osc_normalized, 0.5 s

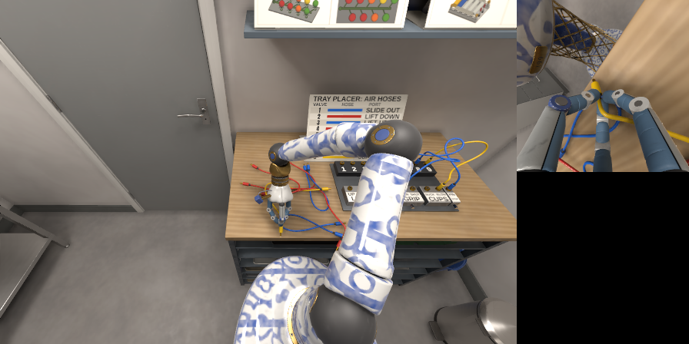R 369 72 37, -50 -4 -87, 86 6 -50, 4, tips 0 -13 147, 7 4 146, -8 4 147. Base. Head 0 50. Camera 17 151 733, 64 0 -77, 0 -100 0

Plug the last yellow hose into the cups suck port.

[0.011, 0.004, 0.058, 0.000, -0.041, -0.042, 1.00, 0.000, 0.011, -0.004, 0.000, 0.000, 0.000, 0.000, 0.000, 0.000, 0.000, 0.000, 0.000, 0.000, 0.000]
